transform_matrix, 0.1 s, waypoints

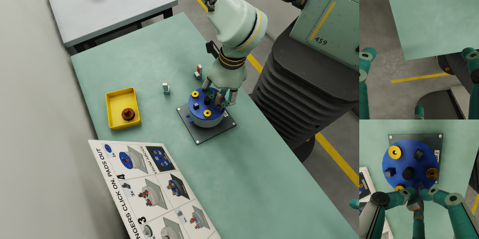R 439 -155 161, 8 -1 -100, -63 77 -6, 9, tips 0 -14 146, 8 4 143, -13 6 146. L 487 304 217, 0 0 -100, 0 -100 0, 142, tips 0 82 147, 71 -41 147, -71 -41 147. Base. Camera 731 3 689, -28 -34 -90, -68 73 -6
right matrix: -0.773 -0.629 0.078 0.439 -0.632 0.775 -0.011 -0.155 -0.053 -0.058 -0.997 0.161; gripper: 0.009; thumb: 0.000 -0.014 0.146; index: 0.008 0.004 0.143; middle: -0.013 0.006 0.146
left matrix: 1.000 0.001 -0.002 0.487 0.001 -1.000 0.001 0.304 -0.002 -0.001 -1.000 0.217; gripper: 0.142; thumb: 0.000 0.082 0.147; index: 0.071 -0.041 0.147; middle: -0.071 -0.041 0.147
base: 0.000 0.000 0.000

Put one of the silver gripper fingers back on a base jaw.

right matrix: -0.780 -0.623 0.066 0.438 -0.624 0.781 -0.006 -0.155 -0.048 -0.046 -0.998 0.155; gripper: 0.000; thumb: 0.000 -0.002 0.139; index: 0.005 0.001 0.141; middle: -0.004 -0.006 0.139
left matrix: 1.000 0.001 0.000 0.487 0.001 -1.000 0.001 0.305 0.000 -0.001 -1.000 0.217
base: 0.000 0.000 0.001
